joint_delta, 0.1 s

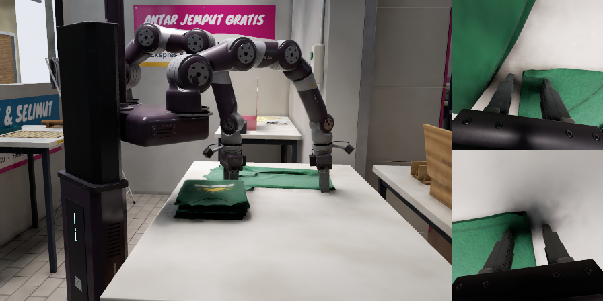R joints 13 69 8 72 0 24 -144, 551 -307 15, 11 -3 -99, -75 -66 -7, 47. L joints -55 45 39 79 -9 18 40, 286 -118 15, 3 4 -100, 41 91 5, 44. Torso joints 772. Base. Camera -655 -1134 400, 66 73 -18, 74 -67 1

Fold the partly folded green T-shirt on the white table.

R501505500496502498497500 L500505499496501500499500 B500500500
